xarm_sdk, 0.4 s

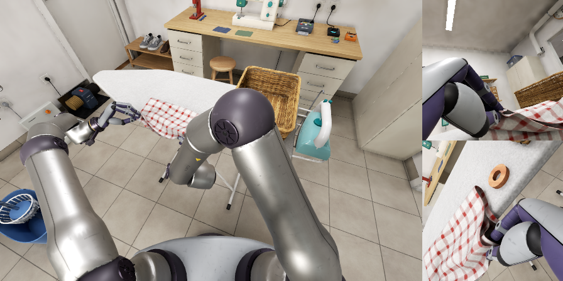R 485 114 883, 64 75 -18, 58 -61 -54, 0, tips 11 46 137, 23 57 138, 6 61 140, -12 53 134. L 580 314 913, 19 -92 -34, -37 26 -89, 0, tips 12 -40 135, 22 -49 136, 6 -53 138, -12 -52 134. Camera 44 -1 1436, 61 0 -79, -1 -100 0
right.set_servo_cartesian([485.1, 114.4, 882.9, -108.1, -55.4, -25.2])
right.set_gripper_position(0)
right.move_thumb(10.8, 46.1, 136.9)
right.move_index(22.8, 56.5, 138.3)
right.move_middle(5.5, 60.9, 140.2)
right.move_ring(-11.9, 52.5, 134.1)
left.set_servo_cartesian([579.6, 314.4, 913.4, -111.0, -16.8, -161.7])
left.set_gripper_position(0)
left.move_thumb(11.8, -39.7, 134.6)
left.move_index(22.2, -48.6, 135.8)
left.move_middle(5.5, -53.2, 138.3)
left.move_ring(-11.9, -52.2, 133.8)

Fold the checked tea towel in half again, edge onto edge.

right.set_servo_cartesian([484.1, 117.3, 864.9, -109.5, -60.7, -21.5])
right.move_thumb(21.8, 88.7, 113.5)
right.move_index(21.0, 31.1, 125.9)
right.move_middle(5.5, 43.5, 131.0)
right.move_ring(-11.5, 52.7, 134.1)
left.set_servo_cartesian([577.7, 315.9, 908.1, -110.4, -16.8, -161.9])
left.move_thumb(20.8, -73.7, 117.9)
left.move_index(20.4, -28.8, 125.2)
left.move_middle(5.5, -39.8, 130.8)
left.move_ring(-11.5, -52.1, 133.8)
